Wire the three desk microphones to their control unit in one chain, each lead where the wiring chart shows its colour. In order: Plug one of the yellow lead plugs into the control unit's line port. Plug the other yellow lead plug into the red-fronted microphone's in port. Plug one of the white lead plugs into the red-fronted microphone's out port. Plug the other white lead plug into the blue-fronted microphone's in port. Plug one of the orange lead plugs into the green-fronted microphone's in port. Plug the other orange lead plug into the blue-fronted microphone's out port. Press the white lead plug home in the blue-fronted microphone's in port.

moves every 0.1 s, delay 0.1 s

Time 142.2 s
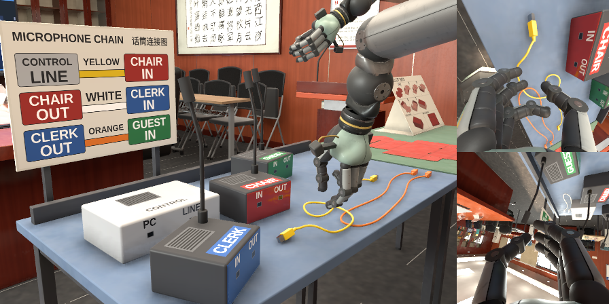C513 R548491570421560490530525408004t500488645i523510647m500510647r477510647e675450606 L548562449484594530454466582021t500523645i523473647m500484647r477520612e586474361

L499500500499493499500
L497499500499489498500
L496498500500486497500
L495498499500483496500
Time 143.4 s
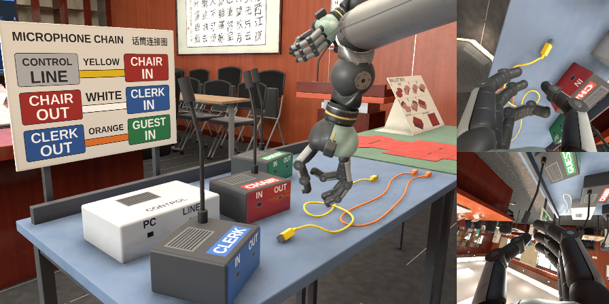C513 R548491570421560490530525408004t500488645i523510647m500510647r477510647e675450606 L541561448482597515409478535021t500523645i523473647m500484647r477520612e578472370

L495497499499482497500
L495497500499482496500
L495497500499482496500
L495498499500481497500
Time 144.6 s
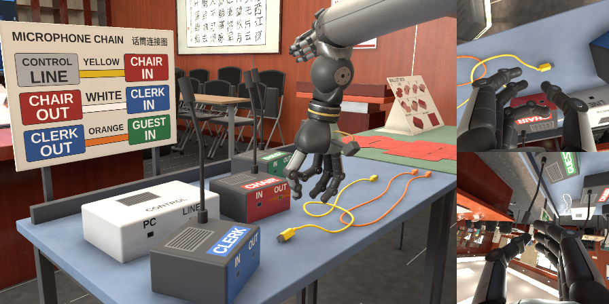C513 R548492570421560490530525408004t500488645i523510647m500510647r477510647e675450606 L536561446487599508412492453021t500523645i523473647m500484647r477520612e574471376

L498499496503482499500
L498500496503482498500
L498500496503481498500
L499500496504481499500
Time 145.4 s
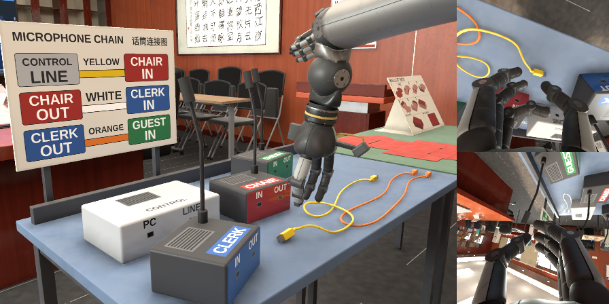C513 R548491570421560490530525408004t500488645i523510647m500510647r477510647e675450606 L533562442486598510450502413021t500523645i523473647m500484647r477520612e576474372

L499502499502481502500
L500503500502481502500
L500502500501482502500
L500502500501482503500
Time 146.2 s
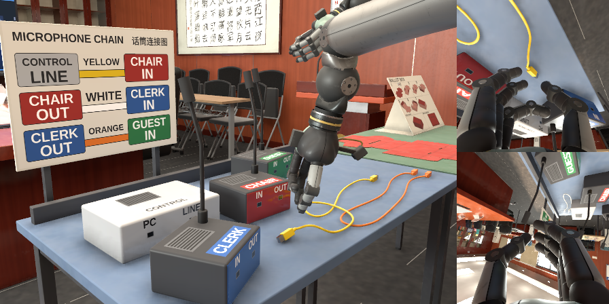C513 R548492570421560490530525408004t500488645i523510647m500510647r477510647e675450606 L532564442475597504504505400021t500523645i523473647m500484647r477520612e576475373

L500503499501482502500e494500509
L499503499501482503500
L500502499502482503500
L500502499502481503500
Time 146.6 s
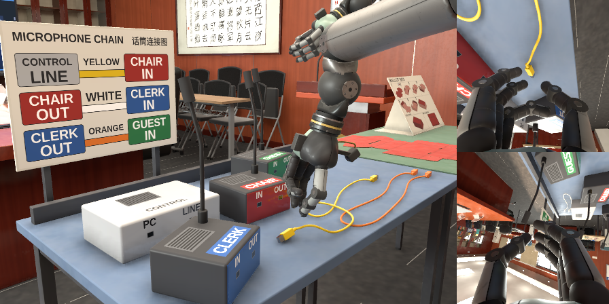C513 R548492570421560490530525408004t500488645i523510647m500510647r477510647e675450606 L531566441472596498531508405021t500523645i523473647m500484647r477520612e574475376

L500502500501482502500e492497514
L499504500501484502500e492492514
L498505500501486502500
L500511499500492501500
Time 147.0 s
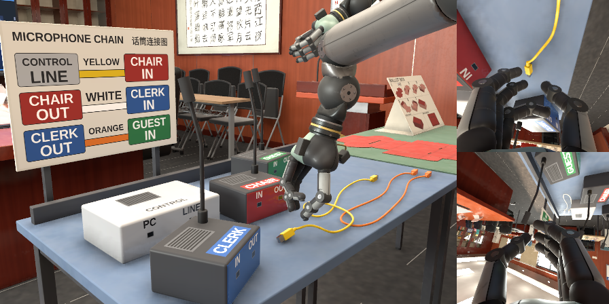C513 R548492570421560490530525408004t500488645i523510647m500510647r477510647e675450606 L531568441470595493555511417021t500523645i523473647m500484647r477520612e572474380

L502516498500497501500
L501511499
hold
hold
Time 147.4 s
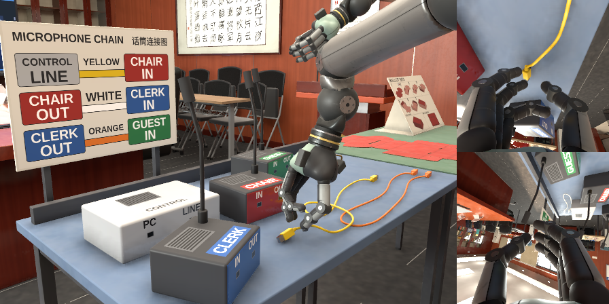C513 R548492570421560490530525408004t500488645i523510647m500510647r477510647e675450606 L530573441469595491559512420021t500523645i523473647m500484647r477520612e570476382

L502499500
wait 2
Lt500491500i500492500m500490500
Lt500482497
Lt500481496m500489500
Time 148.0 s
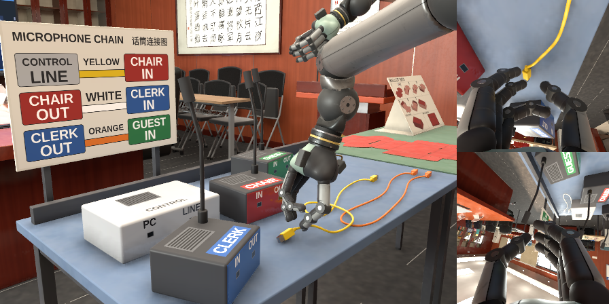C513 R548492570421560490530525408004t500488645i523510647m500510647r477510647e675450606 L530573441469595491559512420022t500519645i523470647m500479647r477520612e571476382

Lm500488500
Lt500493498m500488500
Lm500491500
hold
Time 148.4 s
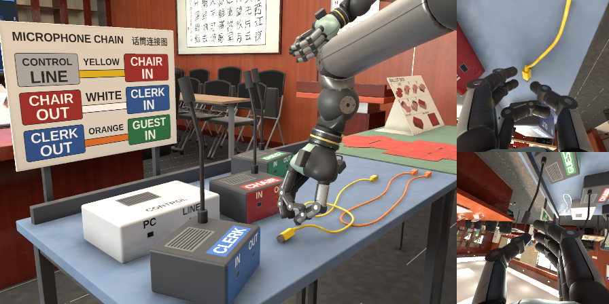C513 R548492570421560490530525408004t500488645i523510647m500510647r477510647e675450606 L530573441469595491559512420020t500504641i523466647m500466647r477520612e570476382

hold
hold
L501506501502502498500
L500514502503503496500
L500516501502502496500
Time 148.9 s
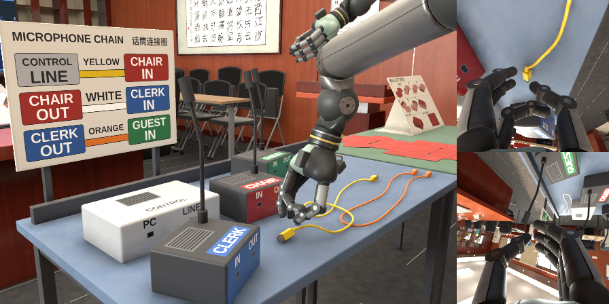C513 R548492570421560490530525408004t500488645i523510647m500510647r477510647e675450606 L530574441470595493558512419023t500503641i523466647m500463647r477520612e571477381

L501514500
L501508500501500500500
hold
hold
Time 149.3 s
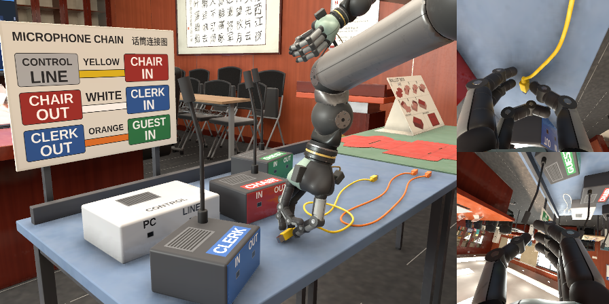C513 R548492570421560490530525408004t500488645i523510647m500510647r477510647e675450606 L530580441474596495557511418023t500503641i523466647m500463647r477520612e571479382

hold
hold
L501501500
L501503501
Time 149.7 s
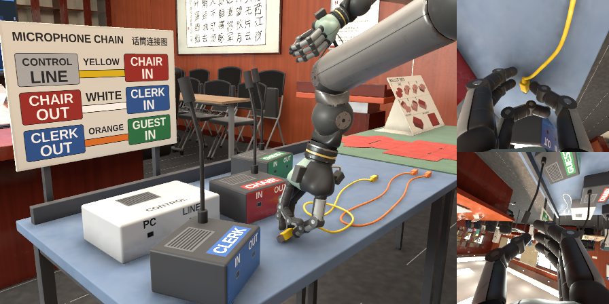C513 R548492570421560490530525408004t500488645i523510647m500510647r477510647e675450606 L530580441473596496557512419023t500503641i523466647m500463647r477520612e571479381

hold
hold
hold
Lm500511500
Lm500508502
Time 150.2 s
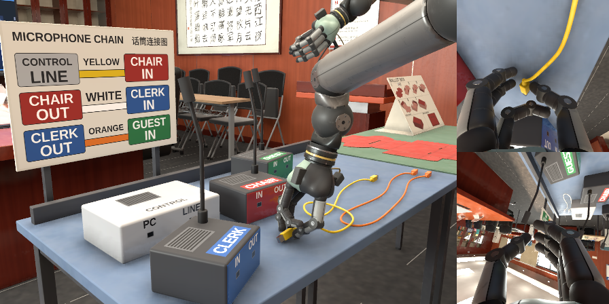C513 R548492570421560490530525408004t500488645i523510647m500510647r477510647e675450606 L530581442473596496557512419022t500503641i523466646m500463647r477520612e571480382

Li500499501m500508502
Lm500509501
Li500498501m500511500
Lm500512499
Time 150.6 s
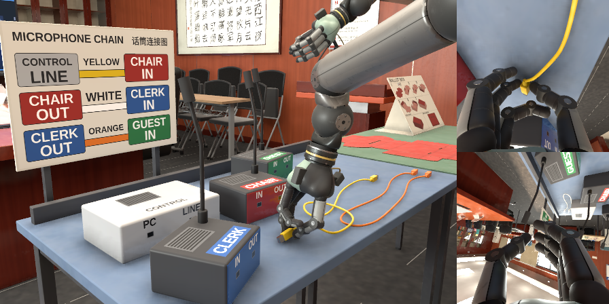C513 R548492570421560490530525408004t500488645i523510647m500510647r477510647e675450606 L530581442473596496557512419011t500503641i523466647m500474649r477520612e571480382

Li500498500m500512498
Lt500498499m500513497
Lt500496498i500498499
Lt500494498i500499499
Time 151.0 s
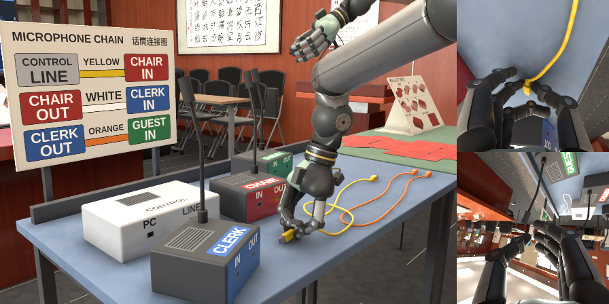C513 R548492570421560490530525408004t500488645i523510647m500510647r477510647e675450606 L530581442473596496557512419008t500505642i523465647m500480649r477520612e571480382

Lt500492498m500510498
Lt500491498i500501500
L500498500
L500492500
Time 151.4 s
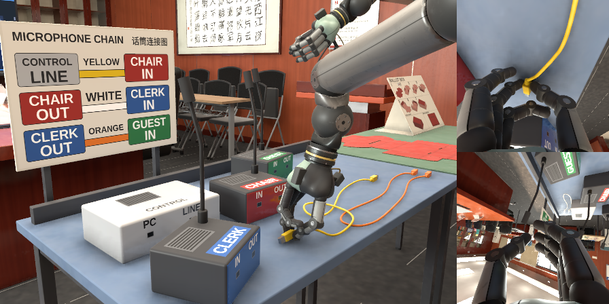C513 R548492570421560490530525408004t500488645i523510647m500510647r477510647e675450606 L530581442473596496557512419008t500503643i523465646m500478650r477520612e571480382

L500487500
L501491500
L500496500
hold
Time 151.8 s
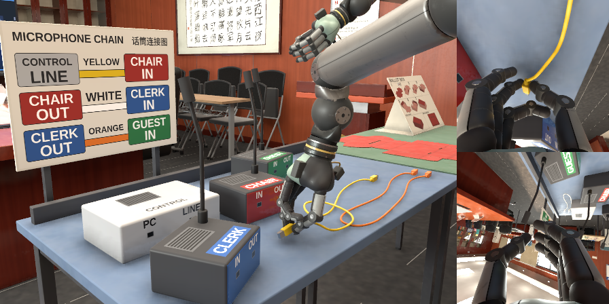C513 R548492570421560490530525408004t500488645i523510647m500510647r477510647e675450606 L530578442474596496557512419008t500503643i523465646m500478650r477520612e571479381

hold
Lt500500497i500509500
Lt500500495
Lt500500494
Lt500498493
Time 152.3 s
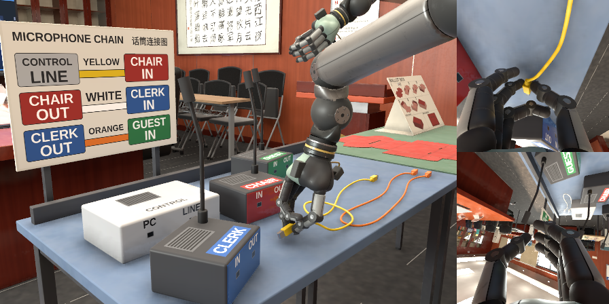C513 R548492570421560490530525408004t500488645i523510647m500510647r477510647e675450606 L530578442474596496557512419008t500505642i523471646m500479650r477520612e571479381

Lt500495495
Lt500492497
Lt500492499
hold
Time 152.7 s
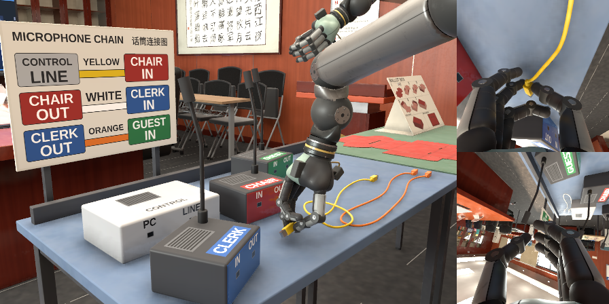C513 R548492570421560490530525408004t500488645i523510647m500510647r477510647e675450606 L530578442473596496557512419007t500506639i523474646m500481649r477520612e571479381

hold
hold
hold
L500495500498503500500
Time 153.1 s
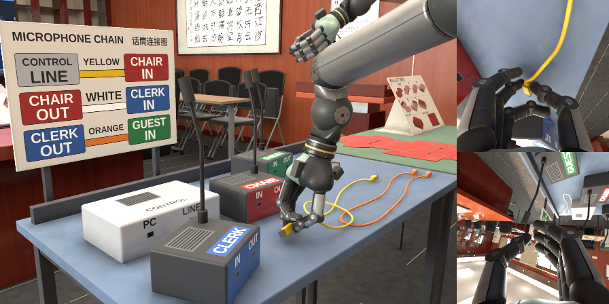C513 R548492570421560490530525408004t500488645i523510647m500510647r477510647e675450606 L530578442473596496557512419007t500504640i523474646m500479650r477520612e571479381

L499491501495506501500e494493509
L498487501493508502500
L498485501491510502500
L497486501490512501500e491487519
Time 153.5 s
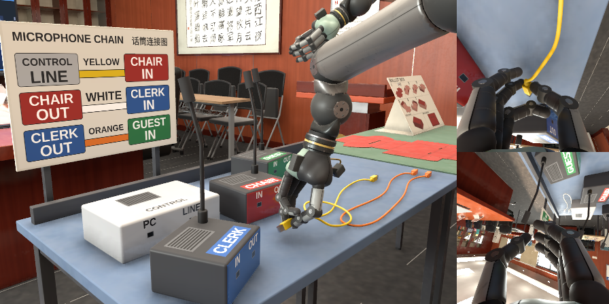C513 R548491570421560490530525408004t500488645i523510647m500510647r477510647e675450606 L529575442472596492550507414007t500504640i523474646m500479650r477520612e570476384

L494488502489513502500e490485523
L492491500488513502500e492488521
L491493499488514502500e493494519
L491494500488514502500e493490522
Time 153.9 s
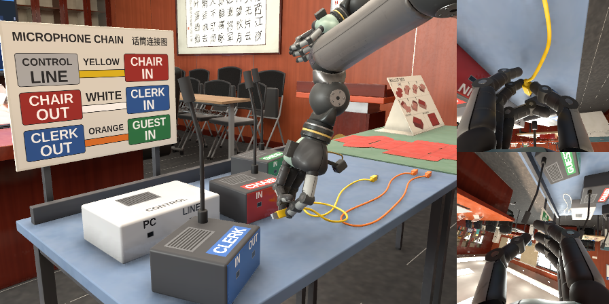C513 R548491570421560490530525408004t500488645i523510647m500510647r477510647e675450606 L526570442467593482533494406007t500504640i523474646m500479650r477520612e566471391

L492494501488514502500e493486525
L491492502489514502500
L490492501489514502500
L490493500489513502500
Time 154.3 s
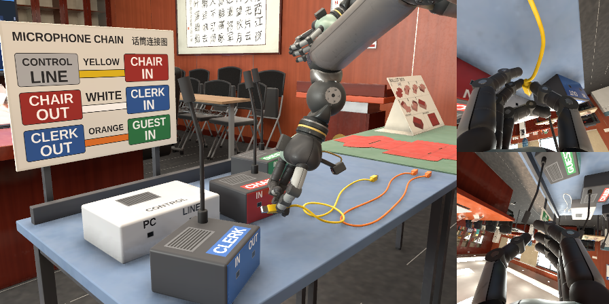C513 R548491570421560490530525408004t500488645i523510647m500510647r477510647e675450606 L521567442459588475512478403007t500504640i523474646m500479650r477520612e564466400

L490493500488514503500
L491493500488514503500
L490494500488514502500
L489498500488514502500
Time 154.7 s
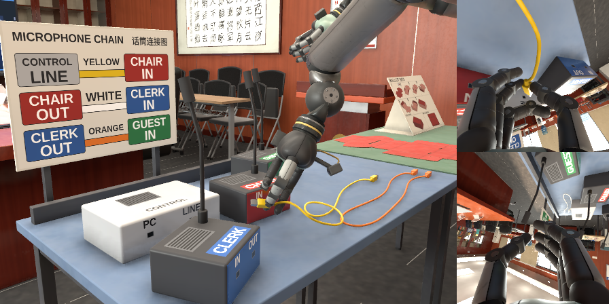C513 R548492570421560490530525408004t500488645i523510647m500510647r477510647e675450606 L517564442450581469494461408007t500504640i523474646m500479650r477520612e563465405

L488501500489514502500
L487503499489514502500
L486503498489514503500
L487503499489514503500
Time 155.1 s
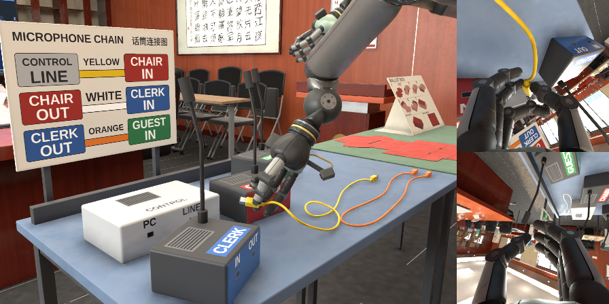C513 R548492570421560490530525408004t500488645i523510647m500510647r477510647e675450606 L511564442442574467476446420007t500504640i523474646m500479650r477520612e562465410

L487504497489514502500
L487504497489514502500
L488503498489514503500e499508500
L488503498489514503500e500513493
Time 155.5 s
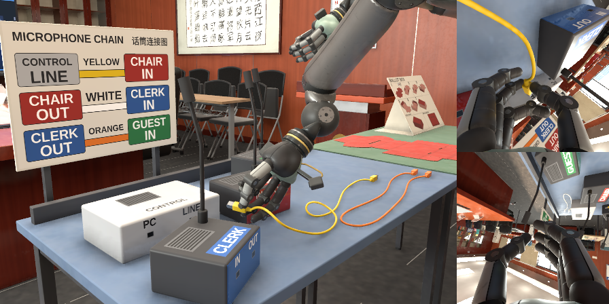C513 R548492570421560490530525408004t500488645i523510647m500510647r477510647e675450606 L504566441432567469463432436007t500504640i523474646m500479650r477520612e562467412

L487504497489513502500e502514490
L486504496489513502500e502511490
L486503497490513502500e502509488
L486507492491511502500e503510486
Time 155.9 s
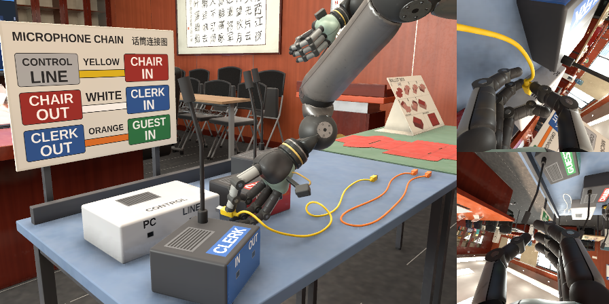C513 R548491570421560490530525408004t500488645i523510647m500510647r477510647e675450606 L498568441424559472455422457007t500504640i523474646m500479650r477520612e562472408

L485509488494508501500e503509484
L487507489496506501500e503506487
L491505492498504501500e501504492
L493504494498503501500e501504496
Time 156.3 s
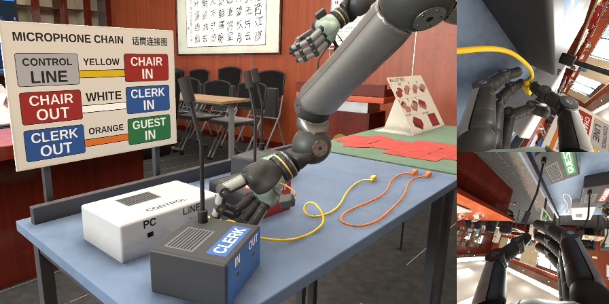C513 R548492570421560490530525408004t500488645i523510647m500510647r477510647e675450606 L491572437420555476451417472007t500504640i523474646m500479650r477520612e563475402

L495503495e500504497
L497501497499501500500e501503499
L500500499500501500500
hold
